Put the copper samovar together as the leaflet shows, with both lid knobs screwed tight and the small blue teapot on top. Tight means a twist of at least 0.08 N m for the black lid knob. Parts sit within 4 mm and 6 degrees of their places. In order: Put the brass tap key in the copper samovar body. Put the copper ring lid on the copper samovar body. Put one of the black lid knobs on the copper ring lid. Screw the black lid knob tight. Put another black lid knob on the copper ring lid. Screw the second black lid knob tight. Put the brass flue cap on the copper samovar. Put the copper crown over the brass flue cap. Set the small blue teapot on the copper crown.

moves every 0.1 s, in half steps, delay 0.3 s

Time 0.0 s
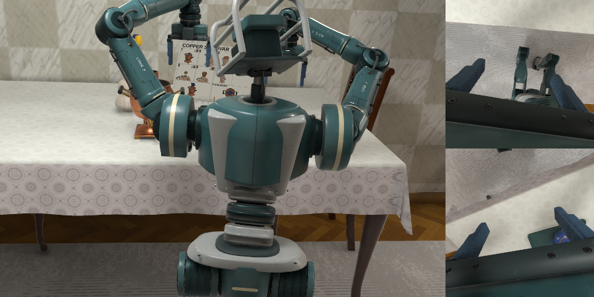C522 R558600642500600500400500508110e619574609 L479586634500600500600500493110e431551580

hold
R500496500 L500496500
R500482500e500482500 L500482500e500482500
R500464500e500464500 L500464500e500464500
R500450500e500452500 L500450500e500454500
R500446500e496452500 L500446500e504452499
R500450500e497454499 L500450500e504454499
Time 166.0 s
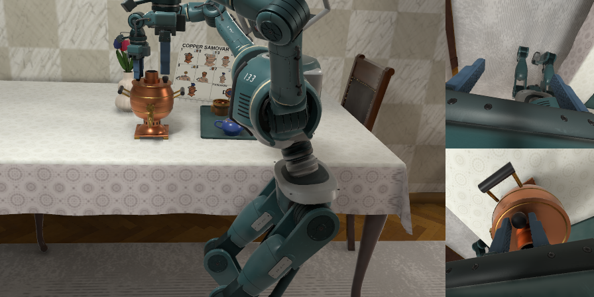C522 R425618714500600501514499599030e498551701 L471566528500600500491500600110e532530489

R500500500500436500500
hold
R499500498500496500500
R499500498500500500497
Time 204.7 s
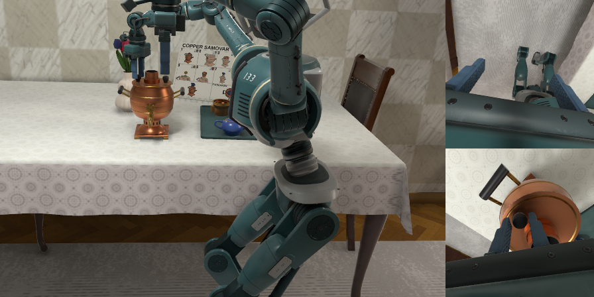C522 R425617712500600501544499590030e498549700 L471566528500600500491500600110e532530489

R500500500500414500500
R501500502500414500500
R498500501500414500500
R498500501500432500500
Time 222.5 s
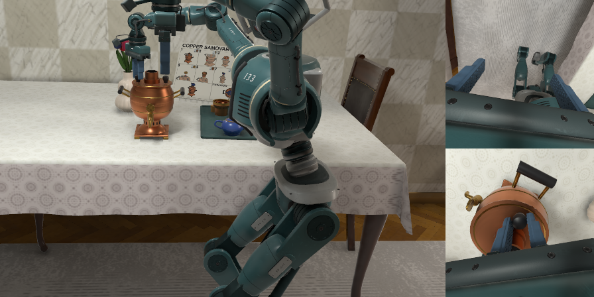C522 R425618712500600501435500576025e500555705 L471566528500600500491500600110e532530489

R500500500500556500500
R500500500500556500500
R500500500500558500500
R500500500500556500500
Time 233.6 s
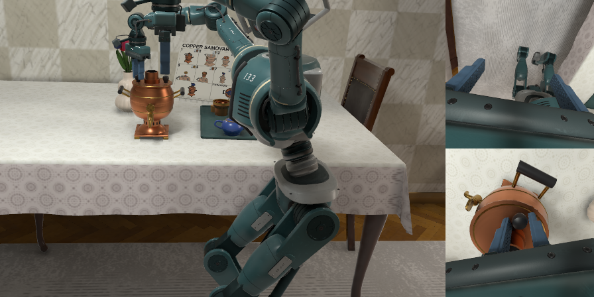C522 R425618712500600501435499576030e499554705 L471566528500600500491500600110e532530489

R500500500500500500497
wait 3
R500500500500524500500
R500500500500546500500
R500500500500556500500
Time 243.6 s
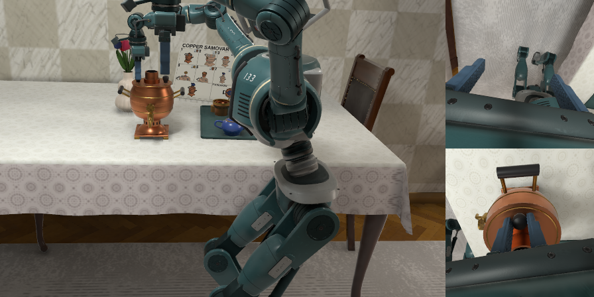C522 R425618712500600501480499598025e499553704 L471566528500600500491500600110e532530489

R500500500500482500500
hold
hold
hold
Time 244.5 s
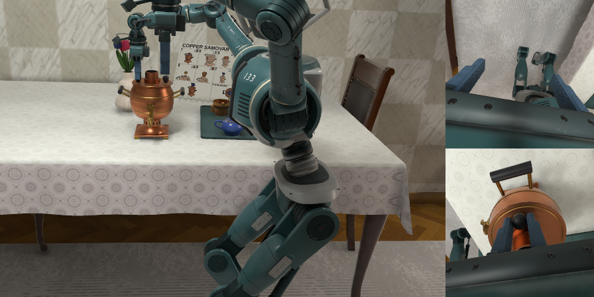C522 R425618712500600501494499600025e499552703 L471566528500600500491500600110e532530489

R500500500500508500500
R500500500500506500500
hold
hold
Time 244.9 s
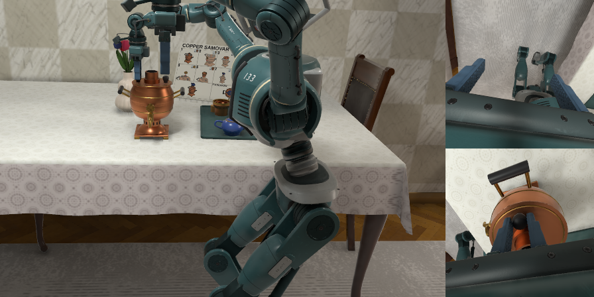C522 R425618712500600501501499600025e499552703 L471566528500600500491500600110e532530489

R499500498500504500500
R499500498500508500500
hold
hold
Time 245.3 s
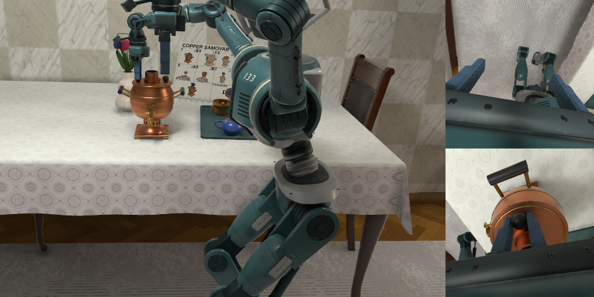C522 R425618712500600501503499600025e499552703 L471566528500600500491500600110e532530489

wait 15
R500500500500504500500
R500500500500508500500
R500500500500510500500
R500500500500508500500
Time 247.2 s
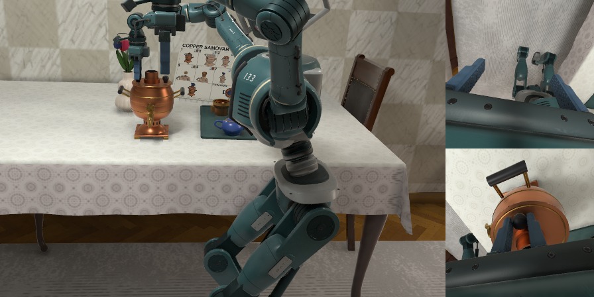C522 R425618712500600501506499600025e498551702 L471566528500600500491500600110e532530489

R500500500500508500500
R500500500500508500500
R500500500500506500500
hold
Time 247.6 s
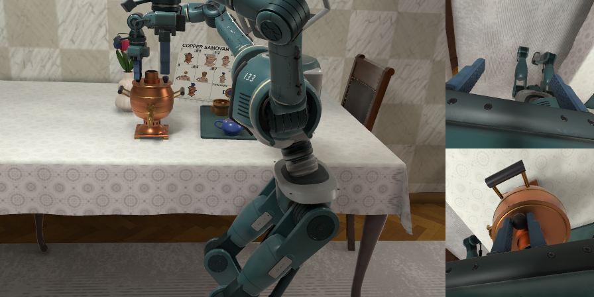C522 R425618712500600501511499599025e498551702 L471566528500600500491500600110e532530489

hold
hold
hold
hold
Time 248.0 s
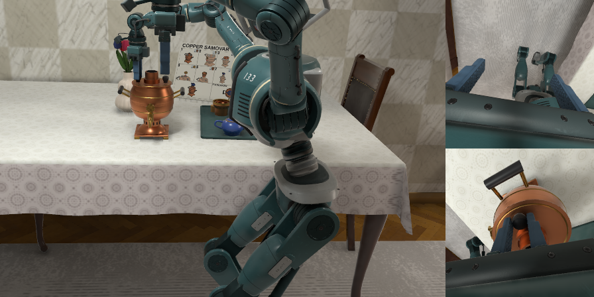C522 R425618712500600501515499599024e498551702 L471566528500600500491500600110e532530489

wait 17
R500500500500502500494
hold
R500500500500504500500
R500500500500506500500
hold
hold
hold
hold
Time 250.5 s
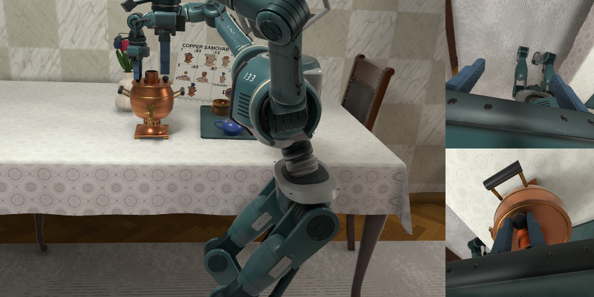C522 R425618712500600501517499599024e498551702 L471566528500600500491500600110e532530489

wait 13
R500500500500500500515
R500500500500500500507
hold
hold
hold
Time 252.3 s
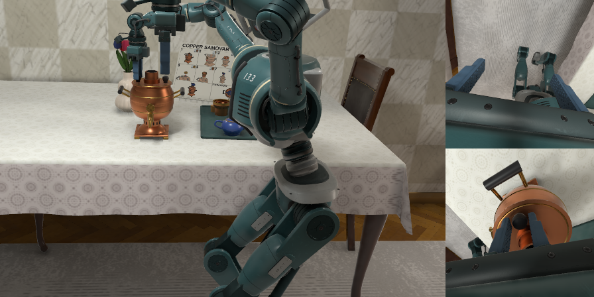C522 R425618712500600501517499599033e498551702 L471566528500600500491500600110e532530489

hold
R502478499
R504456499
R514440503500496500500
R530444510500490500500
R552460518500482500500
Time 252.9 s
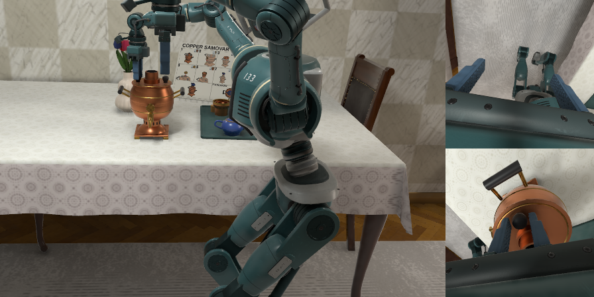C522 R425617712500600501517499598031e498551702 L471566528500600500491500600110e532530489

R573480521500476500500
R585490525499470498500
R588494528499470498503
R591502531499472498500
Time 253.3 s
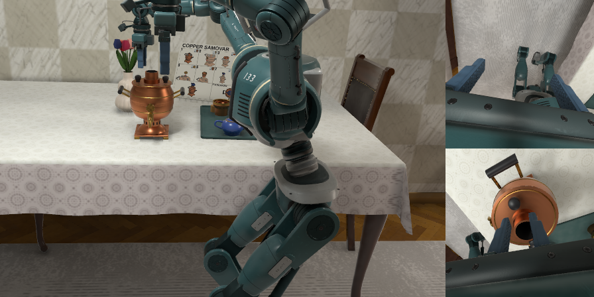C522 R431606714500600501511499599031e505547703 L471566528500600500491500600110e532530489

R590512532500474500500
R587526535499474498500
R583536537499476498500
R583540537499478498500
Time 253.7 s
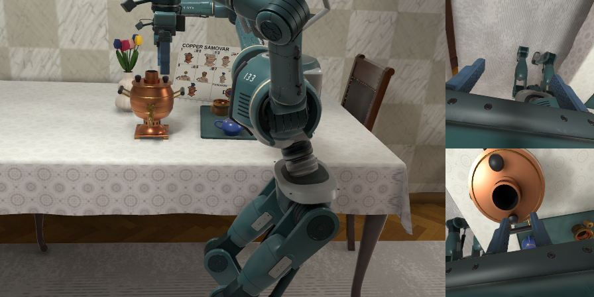C522 R449604719500600500490500600034e524550712 L471566528500600500491500600110e532530489

R585538536501480497500
R585536531501480497500
R586534529502478499500
R584534528500478500500
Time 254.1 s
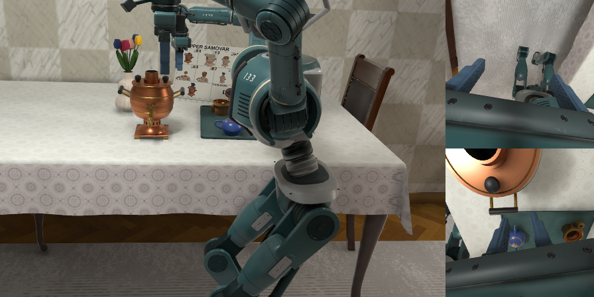C522 R466611727499600500473500596034e541558717 L471566528500600500491500600110e532530489

R582534528500480500500
R580534529499480498500
R581534531499478498500
R583536532500478500500
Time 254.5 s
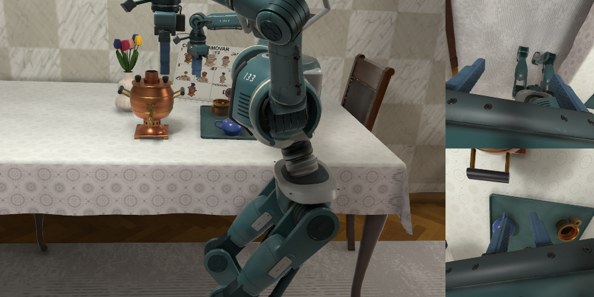C522 R484618733499600500458499591034e557557714 L471566528500600500491500600110e532530489

R585536531500478500500
R585536531502480499500
R581536531501480497500
R581536533499478498500
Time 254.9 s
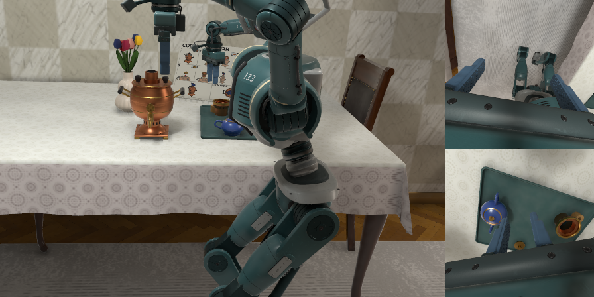C522 R500626739499600500445500583034e569558710 L471566528500600500491500600110e532530489

R581538533500478500500
R583540532500478500500
R583540530502478499500
R580540529500480500500
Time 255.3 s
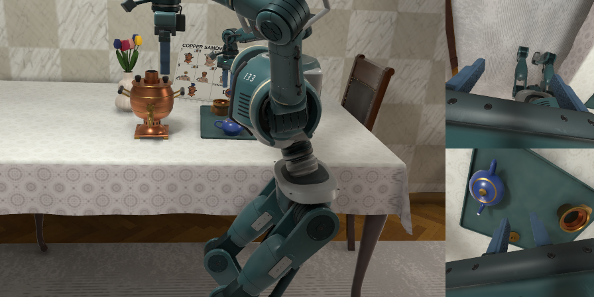C522 R518633745500600500433500574034e578561705 L471566528500600500491500600110e532530489

R579542527500480500500
R574548525499484498500
R569552523e513518495
R564560520502496499500
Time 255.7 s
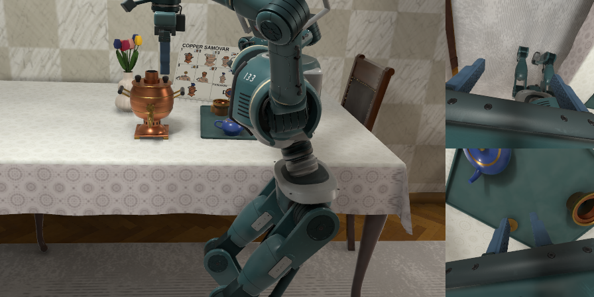C522 R535642752499600500422499563034e586565701 L471566528500600500491500600110e532530489

R560562515e508518499
R542556509e498508505
R523540504e489494511
R507522502
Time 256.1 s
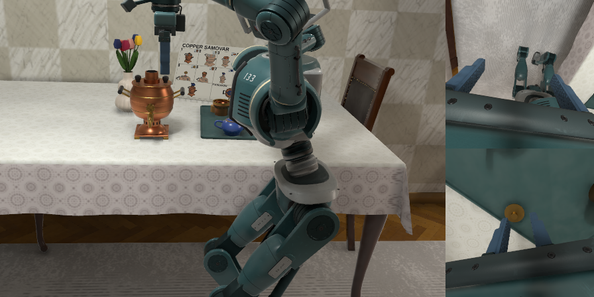C522 R549653756500600500418500557034e590570699 L471566528500600500491500600110e532530489

hold
hold
hold
R500506500e493494503
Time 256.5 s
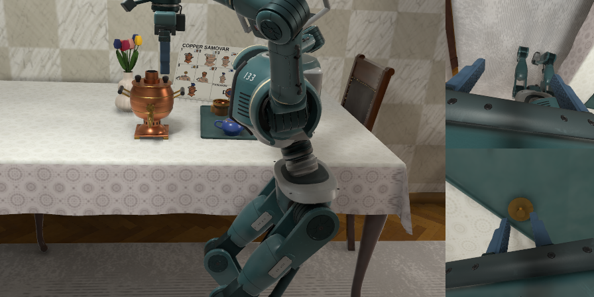C522 R555662758500600500417500556034e589571701 L471566528500600500491500600110e532529489

R499512498
R499518498e487494510
R498520501
R501520502e485496512
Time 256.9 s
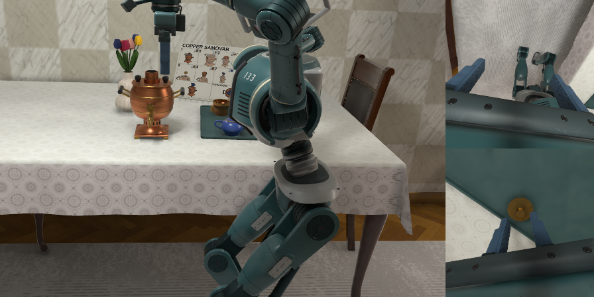C522 R555662758500600501417500556034e588570701 L471566528500600500491500600110e532530489

R499520503
R501520502e485498512
R500522500
R503518501
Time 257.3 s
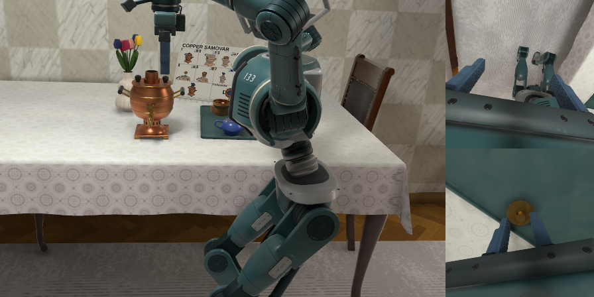C522 R555666758500600500417500556034e586570703 L471566528500600500491500600110e532530489

R503514501e494502507
hold
hold
hold
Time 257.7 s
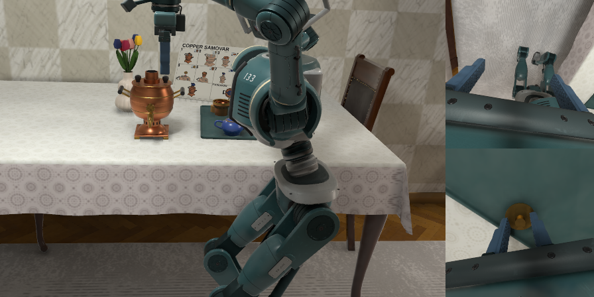C522 R555670758500600500417500556034e584570705 L471566528500600500491500600110e532530489

R499500498
R500500500500500500495
R500500500
R500500500500500500495
hold
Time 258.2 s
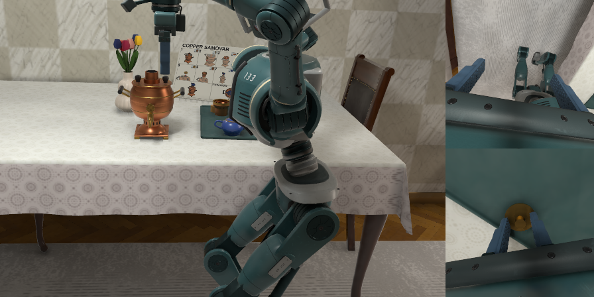C522 R555671758500600500417500556034e583570706 L471566528500600500491500600110e532530489

R500500500500500500495
hold
R500500500500500500495
hold
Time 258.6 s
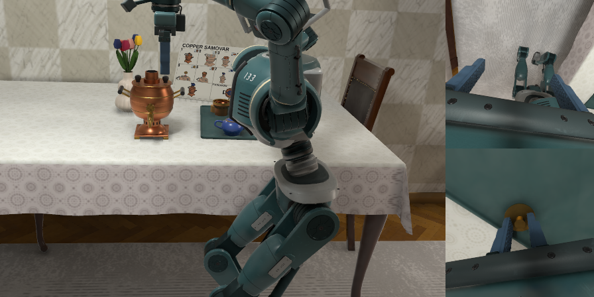C522 R555671758500600500417500556026e583570705 L471566528500600500491500600110e532530489

R500502500500500500495
hold
hold
hold
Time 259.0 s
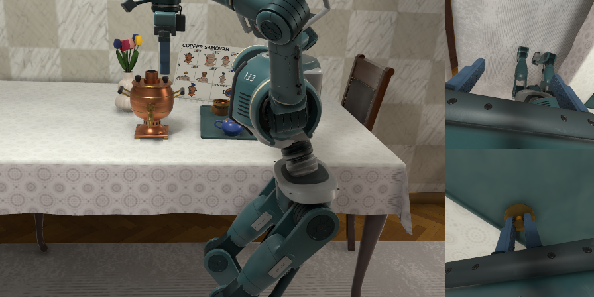C522 R555671758500600500417500556016e583570705 L471566528500600500491500600110e532530489

R498478501
R495452498
R483432494
R469426486500498500500
R456426481498496501505
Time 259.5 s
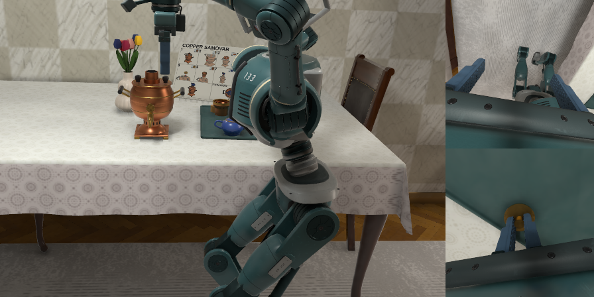C522 R555670758500600500417500556015e583569705 L471566528500600500491500600110e532530489

R448430477498494501500
R442432477
R437434477500496500500
R436436480500494500500
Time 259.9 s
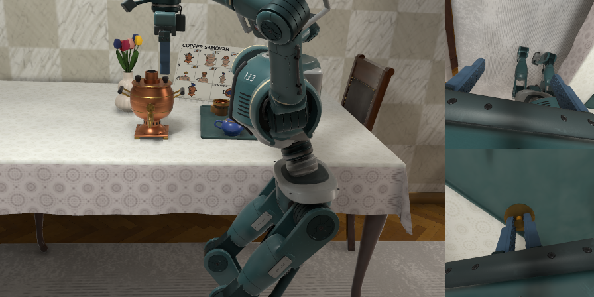C522 R550655756500600501417500555015e583560701 L471566528500600500491500600110e532530489

R436440480500494500500
R432444479500494500500
R424448476498494501500
R422450475498492501500
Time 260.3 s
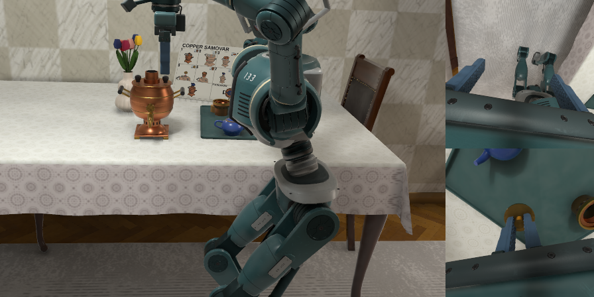C522 R537641751500600501415500552015e579552699 L471566528500600500491500600110e532530489

R421452473500492500500
R422454470500492500500e480502514
R423456468498492501500e493528526
R424456469499492503500e489534532
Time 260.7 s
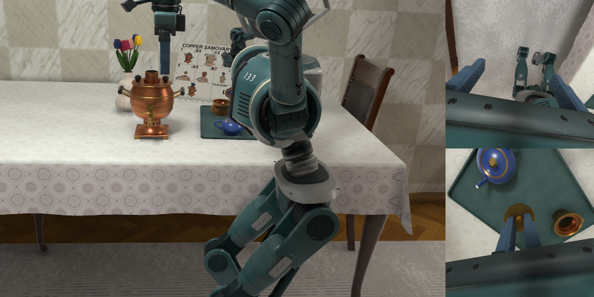C522 R522630746500600500412500548015e574547699 L471566528500600500491500600110e532530489

R424456469501494502500
R424456469500494500500
R423456468500494500500
R422458470500492500500
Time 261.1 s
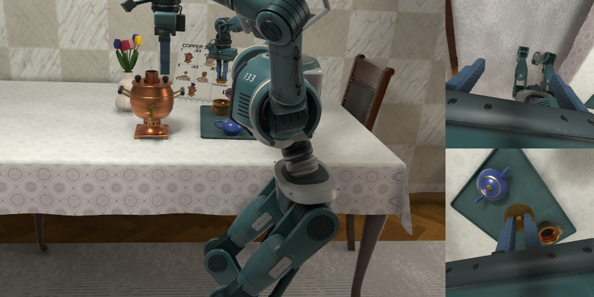C522 R506620740500600500410500543015e570550704 L471566528500600500491500600110e532530489

R420458471500492500500
R421456468500492500500
R423454468501494502500
R424458469499492503500
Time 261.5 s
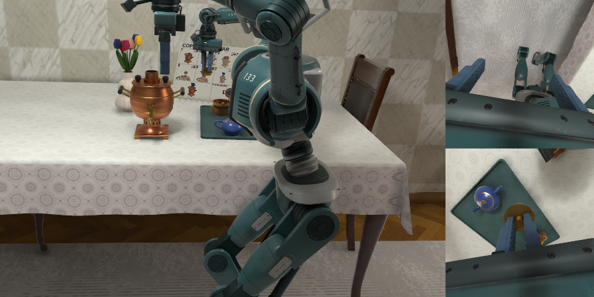C522 R490611734500600500408500538015e560549708 L471566528500600500491500600110e532530489

R423464472498492501500
R421478473500494500500
R416488470500494500500
R414498467501494502500
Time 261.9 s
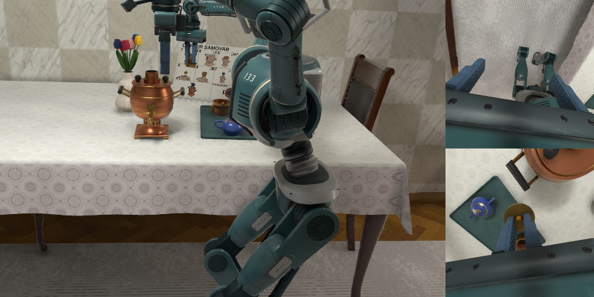C522 R474602727500600500406500533015e547548711 L471566528500600500491500600110e532530489

R415502464501494502500e423486483
R414504467501494502500
R417506470501492502500
R436516478
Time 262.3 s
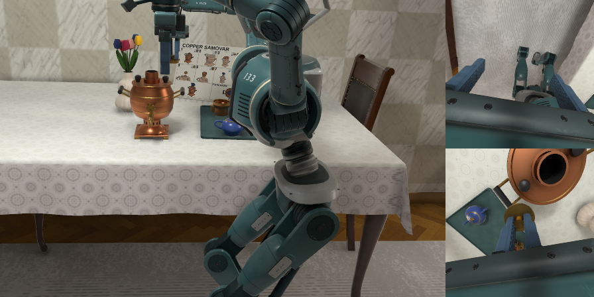C522 R457599721501600500404501529015e531547711 L471566528500600500491500600110e532530489

R460520485
R483514494
R495504498
hold
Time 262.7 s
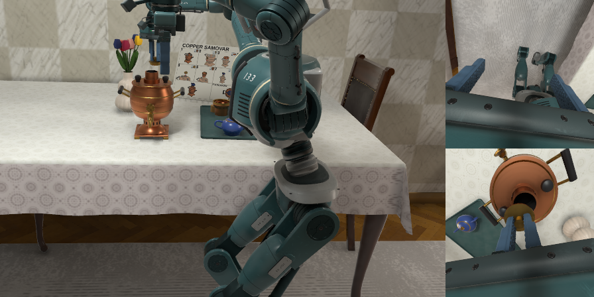C522 R441601715501600500403500525015e515545706 L471566528500600500491500600110e532530489

hold
hold
R500504500
R500508500
R500510500
